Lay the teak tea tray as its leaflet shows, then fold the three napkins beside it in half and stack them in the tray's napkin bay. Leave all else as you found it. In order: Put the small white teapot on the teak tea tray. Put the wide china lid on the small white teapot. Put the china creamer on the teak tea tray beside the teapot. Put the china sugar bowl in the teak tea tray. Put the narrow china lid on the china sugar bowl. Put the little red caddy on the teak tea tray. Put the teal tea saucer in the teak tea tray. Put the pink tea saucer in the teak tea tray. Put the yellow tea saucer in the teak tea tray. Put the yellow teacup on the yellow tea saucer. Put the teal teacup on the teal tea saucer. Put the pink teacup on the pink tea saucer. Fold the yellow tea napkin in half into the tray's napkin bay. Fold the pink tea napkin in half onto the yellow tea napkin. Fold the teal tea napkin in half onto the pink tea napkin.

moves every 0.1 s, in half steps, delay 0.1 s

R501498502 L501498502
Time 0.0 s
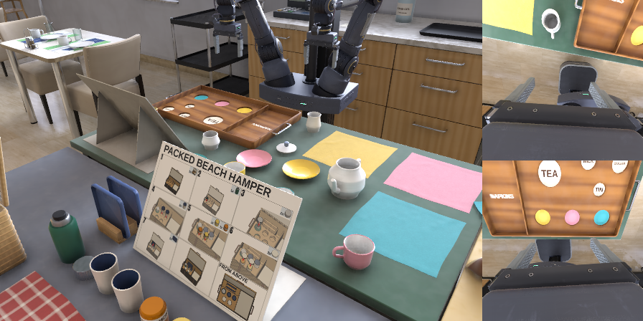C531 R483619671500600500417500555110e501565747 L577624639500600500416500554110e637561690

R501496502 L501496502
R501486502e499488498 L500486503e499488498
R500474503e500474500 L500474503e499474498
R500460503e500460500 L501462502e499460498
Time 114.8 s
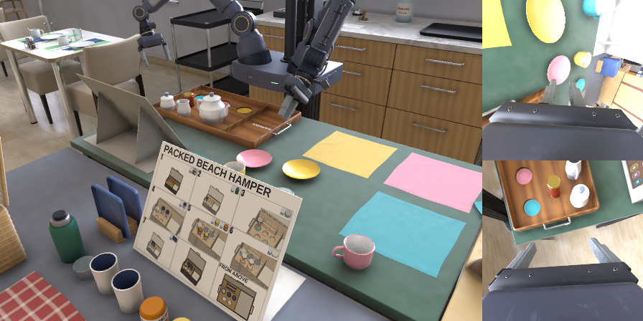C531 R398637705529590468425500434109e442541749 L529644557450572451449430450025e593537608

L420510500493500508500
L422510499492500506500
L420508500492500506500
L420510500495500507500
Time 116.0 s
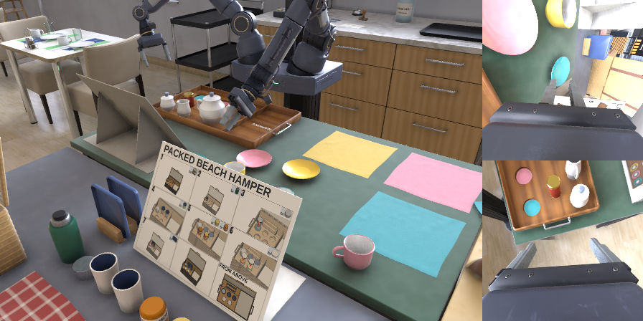C531 R398637705529590468425500434109e442541749 L479652556441557443459418460025e554553598

L445536493495500504500
L462552487
L472560484
L482560484
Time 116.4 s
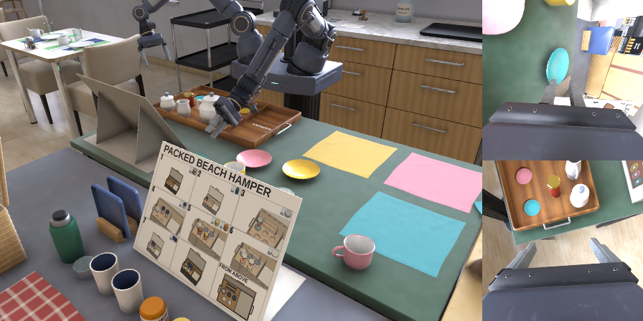C531 R398637705529590468425500434109e442541749 L468660554440555441461416462025e544564596

L487552487
L494538489
L497526493
L499512496
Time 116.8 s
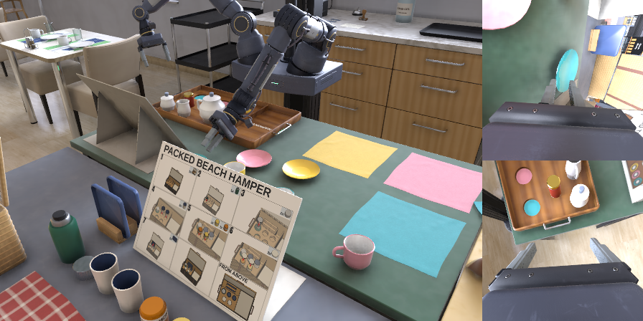C531 R398637705529590468425500434109e442541749 L465671551440554441461416462025e542573593

L500504500
hold
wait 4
L504498499
L505498496
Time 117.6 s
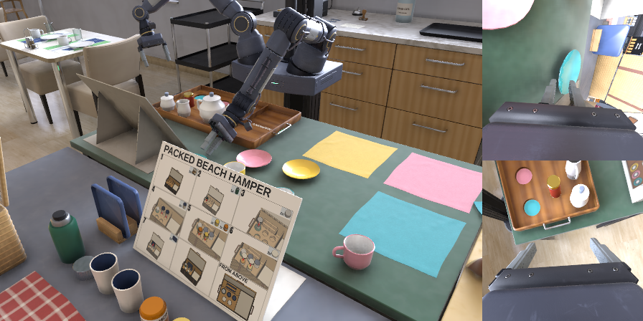C531 R398637705529590468425500434109e442541749 L464672551440554441461416462025e542574593

hold
hold
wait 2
L501500502
L501502502
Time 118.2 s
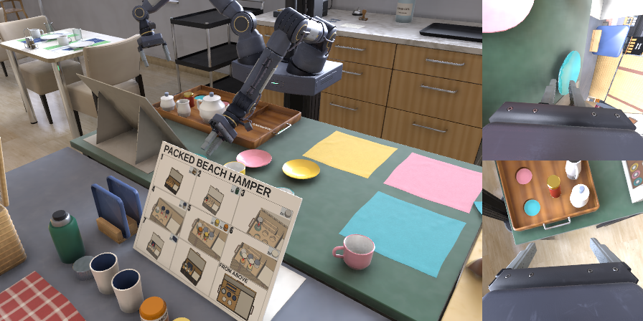C531 R398637705529590468425500434109e442541749 L465672550440554441461416462025e542574593

L500504500
L500504500
L500504500
L500504500501498502500
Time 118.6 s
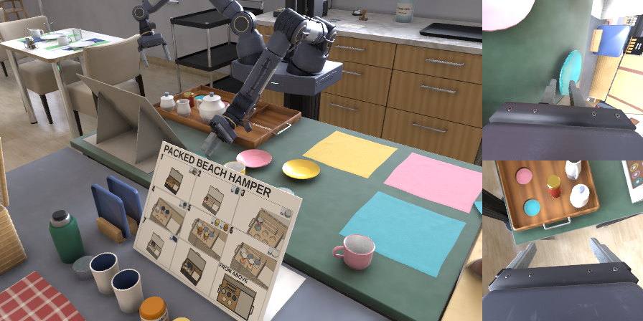C531 R398637705529590468425500434109e442541749 L464673550440554441461416462025e541575593

L500504500
L501504502
L503504500
L502504499
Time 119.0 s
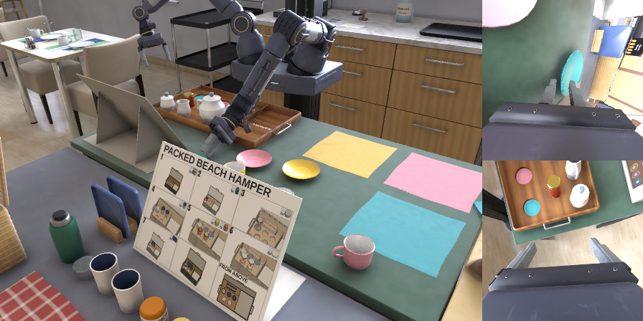C531 R398637705529590468425500434109e442541749 L464674550440554441461416461025e541576593

L502504499
hold
L503504500
L503504500
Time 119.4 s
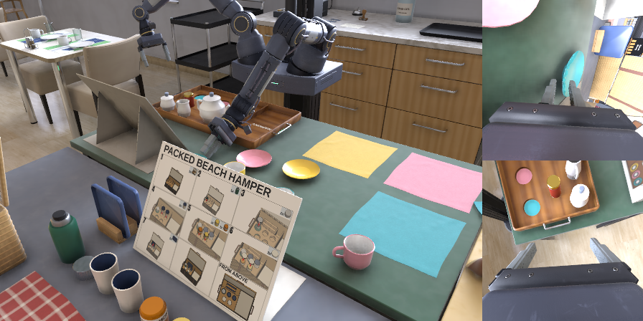C531 R398637705529590468425500434109e442541749 L464675550440554441462416461025e541577592

L503506500
L501504502
L503498500
hold
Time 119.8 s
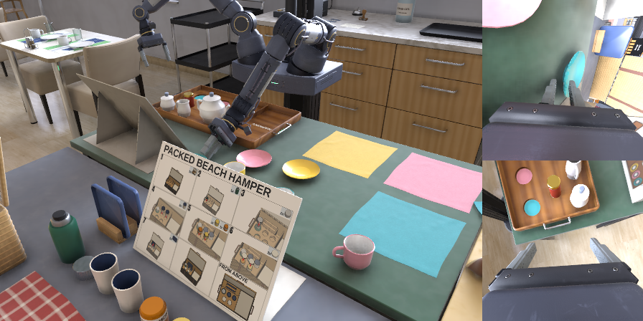C531 R398637705529590468425500434109e442541749 L464676550440554441462416462025e541578592

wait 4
L500498500
L497498497
L493498495500502500500
L494498492
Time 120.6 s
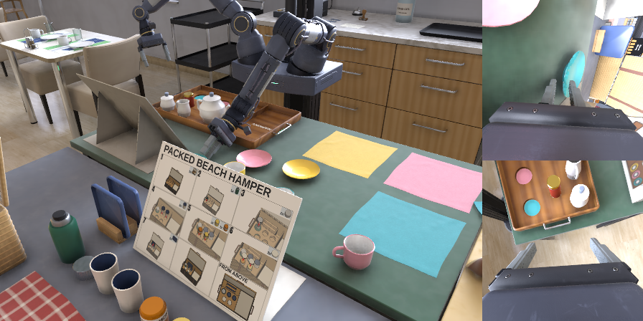C531 R398637705529590468425500434109e442541749 L463675549440555441461416462025e541578592

L494496492
L494498492
L494498492
L492498491
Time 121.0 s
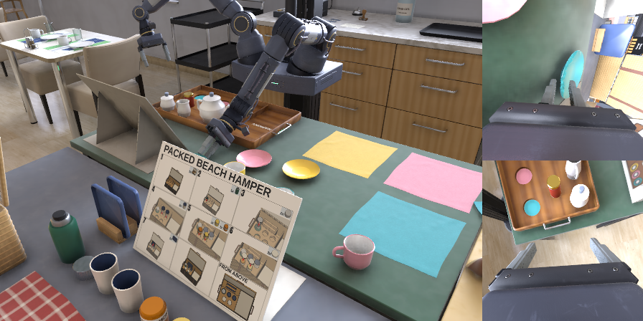C531 R398637705529590468425500434109e442541749 L461675548440555442461416462025e540579593

L495498494
L496498495
hold
hold
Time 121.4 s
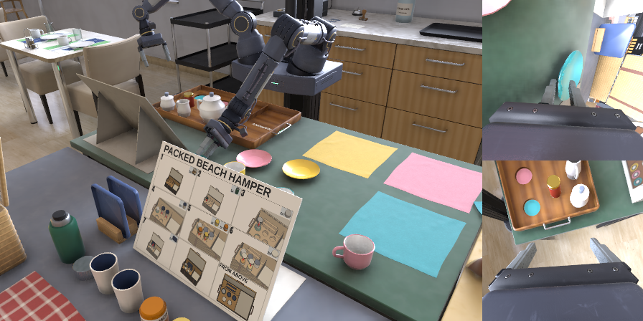C531 R398637705529590468425500434109e442541749 L460675546440555442461416462025e539579593

hold
L503498500500500500475
hold
hold
hold
